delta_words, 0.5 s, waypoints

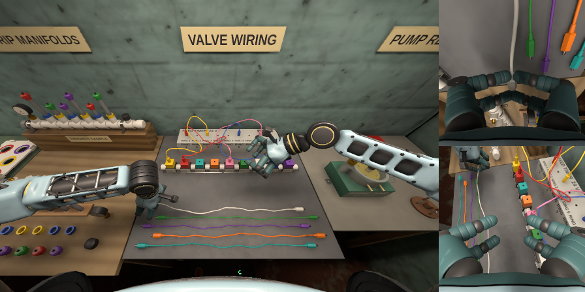R 98 406 292, -73 67 12, 18 3 98, 39, tips 19 -27 112, 19 27 112, -19 27 111, -19 -27 111. L -245 544 196, -25 97 4, -18 0 -98, 1, tips 18 9 107, 19 -8 107, -19 -4 109, -19 5 109. Base. Head 0 49. Camera 590, 0 75 66, 100 0 0

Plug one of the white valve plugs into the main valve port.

R left 22 down 8 near 21 tipaway 2 ccw 4 tipleft 16 open 1t500500500i500500500m500500500r500500500 L right 54 up 30 away 11 tipnear 6 cw 2 tipright 22 close 1t500485485i500521477m500524470r500477471 B500500500
